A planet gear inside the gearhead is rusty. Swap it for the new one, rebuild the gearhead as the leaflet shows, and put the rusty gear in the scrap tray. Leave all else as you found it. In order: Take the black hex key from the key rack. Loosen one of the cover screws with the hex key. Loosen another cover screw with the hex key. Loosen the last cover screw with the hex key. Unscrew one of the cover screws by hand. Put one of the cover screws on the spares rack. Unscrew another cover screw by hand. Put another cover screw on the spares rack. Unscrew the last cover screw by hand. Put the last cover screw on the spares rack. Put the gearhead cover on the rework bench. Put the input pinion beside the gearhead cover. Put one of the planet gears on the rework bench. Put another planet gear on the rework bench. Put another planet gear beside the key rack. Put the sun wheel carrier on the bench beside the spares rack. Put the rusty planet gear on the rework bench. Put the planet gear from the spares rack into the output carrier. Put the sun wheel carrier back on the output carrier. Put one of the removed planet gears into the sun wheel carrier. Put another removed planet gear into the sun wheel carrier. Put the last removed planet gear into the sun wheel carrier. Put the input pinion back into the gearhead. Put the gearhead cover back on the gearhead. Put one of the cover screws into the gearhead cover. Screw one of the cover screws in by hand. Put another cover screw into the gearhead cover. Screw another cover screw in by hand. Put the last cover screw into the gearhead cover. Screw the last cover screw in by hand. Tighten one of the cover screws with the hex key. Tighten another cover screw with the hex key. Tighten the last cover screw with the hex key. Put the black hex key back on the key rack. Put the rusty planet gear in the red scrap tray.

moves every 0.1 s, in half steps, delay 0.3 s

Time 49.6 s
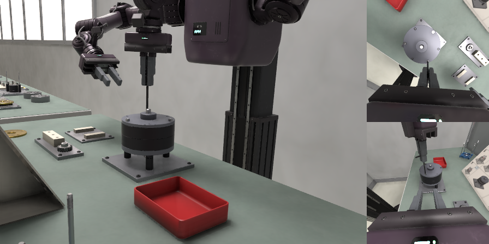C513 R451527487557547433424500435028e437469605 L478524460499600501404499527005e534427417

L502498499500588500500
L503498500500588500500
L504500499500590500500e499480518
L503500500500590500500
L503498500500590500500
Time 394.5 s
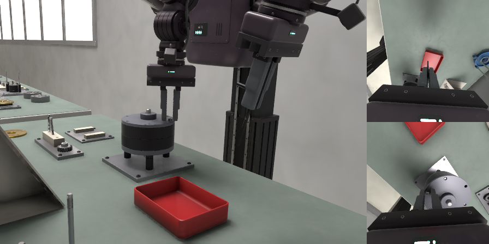C513 R493543441500600500400500491016e452449498 L526521370481597517434500425005e597447405

hold
R497498502498500501497
hold
hold
hold
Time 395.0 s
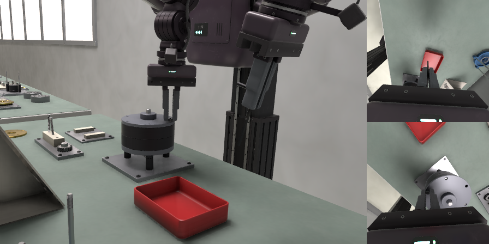C513 R494543441500600501400500490009e453449498 L526521370480597517434500425005e597447405

R497498502500470500500
R497500502500426500500e514476499
R497500502498398501500
R497500502498390501500
R497498502500388500500e523466497
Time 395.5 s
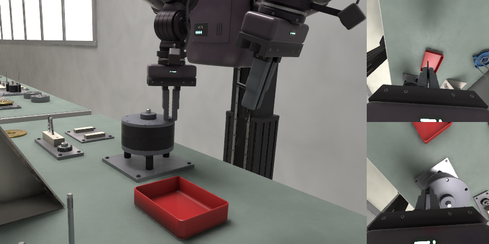C513 R494543441501600500403501474009e453449498 L526521370481597517434500425005e597447405

R497498502500388500500
R497498502498390501500
R498498504498390501500e530466499
R498500504498388501500
R498500504498388501500e522480498
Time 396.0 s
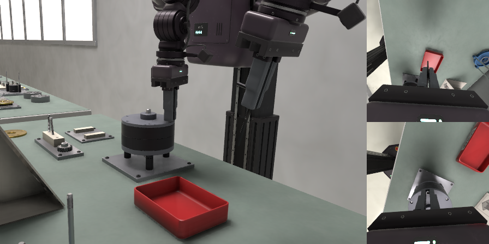C513 R494543441501600501473501404009e457440498 L526521370481597517434500425005e597447405

R498500504498388501500e510494497
R498500504498390501500e507500497
R498500504500390500500e506502498
R498500504500390500500e503504495
R498500504498392501500e502504496
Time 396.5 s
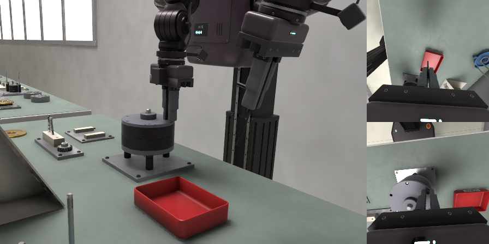C513 R493543440501600500570500429009e462433499 L526521370480597517434500425005e597447405

R497500505498390501500e505502496
R497500505500390500500e505502496
R497500505500390500500e503504495
R497500505500390500500e502504496
R497500505498392501500e505502496
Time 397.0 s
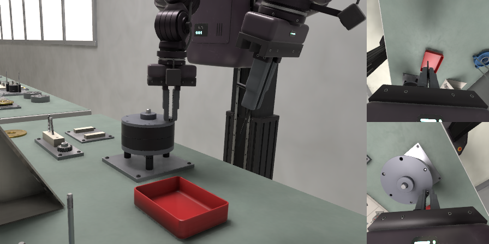C513 R494543440500600500599500515009e463433499 L526521370481597517434500425005e597447405

R495500504498392501500e506502495
R495500504501390502500e505506496
R495500504501410502500
R495500504500440500500e505500496
R495500504498468501500
